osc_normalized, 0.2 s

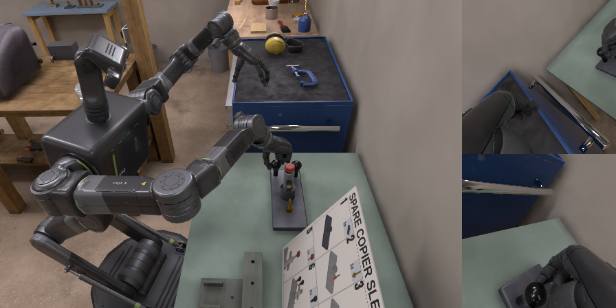R 545 183 894, 0 0 -100, 73 69 0, 21, tips 15 22 124, 15 71 125, 7 45 69, -10 42 62, -22 41 55. L 393 430 1058, 0 0 -100, -100 0 0, 96, tips 15 12 123, 21 -106 124, 4 -106 125, -13 -107 122, -28 -104 102. Base. Camera 681 -625 1617, -26 72 -64, 95 30 -6

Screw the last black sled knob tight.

[0.000, 0.000, 0.000, 0.000, 0.000, 0.000, 0.60, -0.071, 0.025, 0.001, 0.071, -0.022, 0.000, 0.000, 0.000, 0.000, 0.000, 0.000, 0.000, 0.000, 0.000, 0.000, 0.000, 0.000, 0.000, 0.000, 0.000, 0.000, -1.00, 0.000, 0.000, 0.000, 0.000, 0.000, 0.000, 0.000, 0.000, 0.000, 0.000, 0.000, 0.000, 0.000, 0.000, 0.000, 0.000, 0.000, 0.000]
